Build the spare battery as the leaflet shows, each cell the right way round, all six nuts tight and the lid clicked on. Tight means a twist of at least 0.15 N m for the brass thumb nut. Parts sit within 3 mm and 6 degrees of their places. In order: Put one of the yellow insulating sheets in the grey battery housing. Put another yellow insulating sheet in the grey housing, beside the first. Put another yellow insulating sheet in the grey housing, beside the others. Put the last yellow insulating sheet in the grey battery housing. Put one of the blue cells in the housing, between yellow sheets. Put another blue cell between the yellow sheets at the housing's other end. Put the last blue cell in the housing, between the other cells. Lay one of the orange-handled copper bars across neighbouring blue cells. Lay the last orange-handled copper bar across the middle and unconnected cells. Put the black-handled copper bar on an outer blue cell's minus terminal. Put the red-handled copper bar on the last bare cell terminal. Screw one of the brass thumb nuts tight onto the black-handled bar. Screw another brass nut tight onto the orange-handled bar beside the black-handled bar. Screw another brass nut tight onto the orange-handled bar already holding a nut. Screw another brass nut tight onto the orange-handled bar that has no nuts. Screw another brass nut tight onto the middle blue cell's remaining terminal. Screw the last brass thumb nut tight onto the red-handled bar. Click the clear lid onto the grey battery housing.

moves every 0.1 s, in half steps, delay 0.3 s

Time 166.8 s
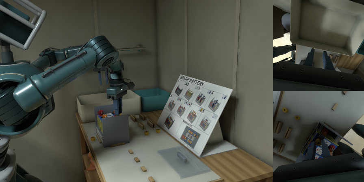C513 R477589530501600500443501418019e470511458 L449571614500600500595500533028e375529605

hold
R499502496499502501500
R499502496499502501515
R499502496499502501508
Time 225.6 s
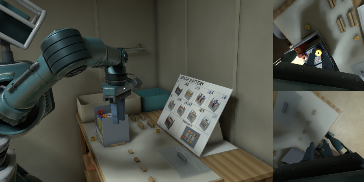C513 R484571454499600500457500410028e465507382 L470589548501600502579500439020e410531595

L497500503501610501500e503508500
L497500503501600501515
L497500503501562501508
L499500501500522500500
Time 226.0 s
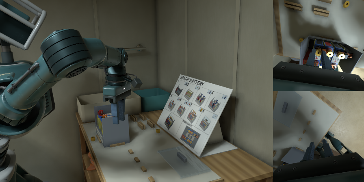C513 R484571454499600500457500410028e465507382 L470589548501600502508502400020e410533595

hold
hold
hold
L500500500500454500500e500488497
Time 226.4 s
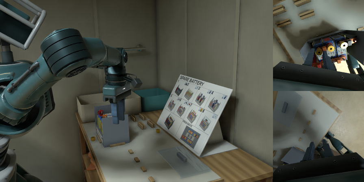C513 R484571454499600500457500410028e465507382 L469589548501600502480502402028e410533595

L500500500500408500500
L500500500500392500500
L499500499500392500500
L500500500500390500500e503492497
L501500499500390500500
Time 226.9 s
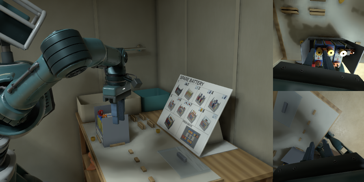C513 R484571454499600500457500410028e465507382 L469589548501600502534502406028e410532595

L501500499500390500500e500488497
L500500500500392500500
L500498500500392500500
L500500500500392500500e500488497
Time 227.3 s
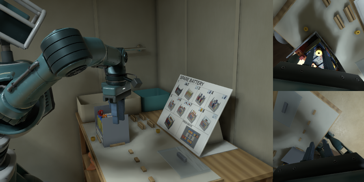C513 R484571454499600500457500410028e466507382 L469589548500600502593500463028e410530594

L500500500500390500500
L499500499500390500500
L499500499500392500500
L500500500500392500500e501488496
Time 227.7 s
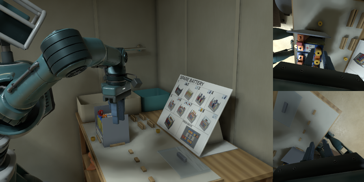C513 R484571454499600500457500410028e465507382 L470589548500600502590499544028e410528594

L501500499500390500500
L501500499500392500500
L500500500500392500500e500490497
L500500500500392500500
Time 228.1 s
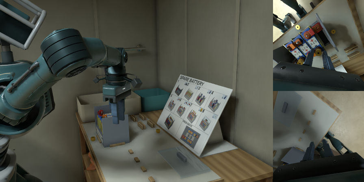C513 R484571454499600500457500410028e465507382 L469589548500600502528498596028e410526593

L500500500500390500500e499484496
L500500500500390500500
L501498499500392500500
L500500500500392500500e499486496
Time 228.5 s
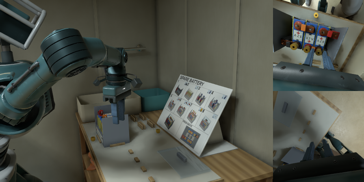C513 R484571454499600500457500410028e466507382 L469589548500600502448498585028e410524593

L500500500500392500500
L500500500501392499500
L500500500500390500500e499486496
L500500500500400500500
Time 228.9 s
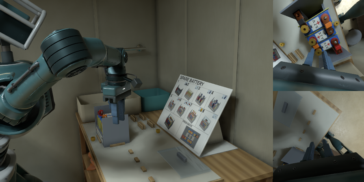C513 R484571454499600500457500410028e465507382 L470589548500600502402500519028e410521592

L501500499500438500500
L499500499500478500500
L500500500
L500500500500500500472
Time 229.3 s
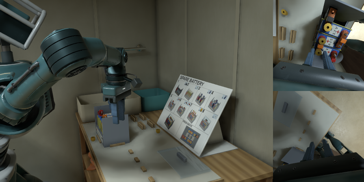C513 R484571454499600500457500410028e465507382 L470589548500600502412501453028e410519591

hold
hold
hold
hold
